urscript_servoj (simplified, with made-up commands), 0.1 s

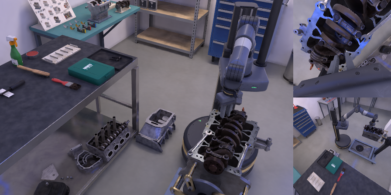R joints 14 55 43 0 82 133, 651 -148 1019, 0 0 -100, 54 -84 0, 22. Torso joints 530. Base. Camera 1714 -376 1864, -80 -10 -60, -14 99 2
servoj([0.2468, 0.9530, 0.7589, 0.0001, 1.4287, 2.3271])
rq_move(204)
set_torso([0.530])
set_base([0.000, 0.000, 0.0000])

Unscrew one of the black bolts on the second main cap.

servoj([0.2471, 0.9548, 0.7552, -0.0001, 1.4317, 2.3200])
rq_move(255)
